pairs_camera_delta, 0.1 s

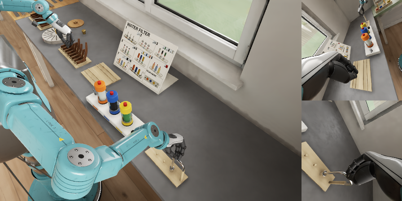R 103 220 879, 22 84 50, 77 -46 43, 0, tips 16 43 122, 23 51 123, 6 52 124. L -469 -316 1256, -1 69 73, -97 -20 17, 0, tips 15 -43 123, 24 -50 125, 6 -51 124. Base. Camera 948, 0 -68 -73

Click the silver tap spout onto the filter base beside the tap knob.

R: position x=-1 y=-15 z=-15 rotation rx=-0.1 ry=+0.0 rz=+0.1 thumb thumb_x=+1 thumb_y=+10 thumb_z=-5 index index_x=-1 index_y=-4 index_z=-1 middle middle_x=+0 middle_y=-8 middle_z=-4 | L: position x=+0 y=+0 z=+0 thumb thumb_x=+1 thumb_y=-7 thumb_z=-3 index index_x=-1 index_y=+5 index_z=-2 middle middle_x=+0 middle_y=+2 middle_z=-1 | base forward=+0 left=+0 turn_left=+0.0
